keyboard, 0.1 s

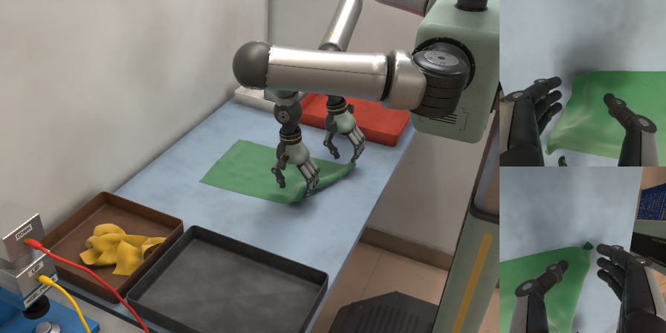R 299 880 1356, 25 96 -13, 84 -28 -46, 44, tips 0 -32 145, 23 30 146, 0 30 146, -23 30 147. L 132 881 1194, 13 99 -7, -87 15 46, 66, tips 0 42 145, 23 -41 147, 0 -41 147, -23 -41 146. Base. Camera 933, 0 56 83, 100 0 0

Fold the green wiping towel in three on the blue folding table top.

R> a4 r10 w1 i1 j2 L> a1 r9 s3 i1 j1
